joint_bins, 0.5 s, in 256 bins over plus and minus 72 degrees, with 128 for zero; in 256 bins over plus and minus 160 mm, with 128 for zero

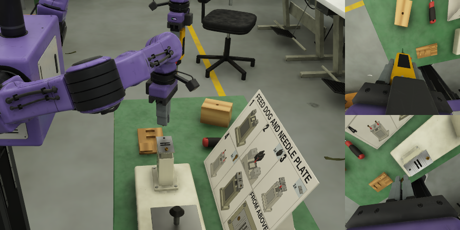R joints 118 29 71 107 83 94 66, 440 -55 216, 1 0 -100, -36 -93 -1, 8. L joints 163 10 -2 100 10 -75 0, 492 309 294, 0 1 -100, -35 -94 0, 46. Torso joints 728. Base. Camera 424 -1017 812, 4 85 -52, 100 -3 2

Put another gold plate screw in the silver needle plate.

128 132 126 131 126 127 127 16 128 128 128 128 128 128 128 99 128 128 128 128
